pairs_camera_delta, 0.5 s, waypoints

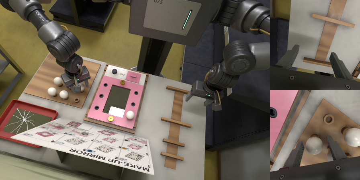R -269 -14 798, -10 47 88, -85 42 -32, 56. L 278 49 730, -10 47 88, -97 -25 3, 74. Base. Camera 767, 10 -47 -88

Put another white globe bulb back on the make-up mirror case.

R: position x=+2 y=+1 z=+1 rotation rx=+0.3 ry=+0.3 rz=+0.2 grip=-12 | L: position x=+0 y=+0 z=+0 rotation rx=+0.2 ry=-0.3 rz=+0.2 | base forward=+1 left=+0 turn_left=+0.0
